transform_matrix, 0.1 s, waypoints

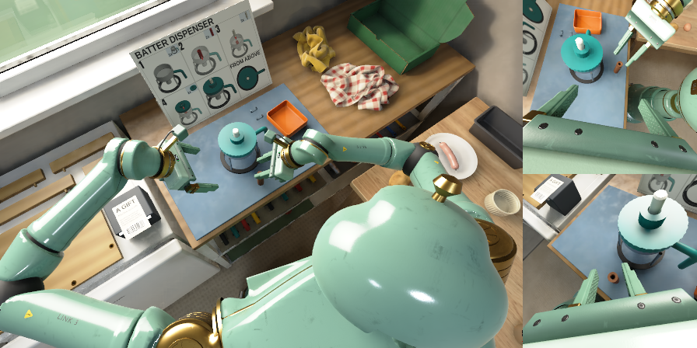R 434 22 127, 27 59 -76, 91 -42 0, 42. L 435 174 225, 11 -56 -82, -98 -19 0, 108. Base. Camera 106 109 877, 38 -10 -92, -30 -95 -2
right matrix: 0.319 0.909 0.270 0.434 0.689 -0.418 0.592 0.022 0.650 -0.002 -0.760 0.127; gripper: 0.042
left matrix: 0.155 -0.982 0.105 0.435 -0.804 -0.187 -0.565 0.174 0.575 0.003 -0.818 0.225; gripper: 0.108
base: 0.000 0.000 0.000

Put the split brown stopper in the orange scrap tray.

right matrix: 0.316 0.911 0.266 0.434 0.690 -0.413 0.594 0.024 0.651 -0.004 -0.759 0.091
left matrix: 0.151 -0.983 0.104 0.435 -0.806 -0.183 -0.563 0.174 0.573 0.002 -0.820 0.225
base: 0.000 0.000 0.001
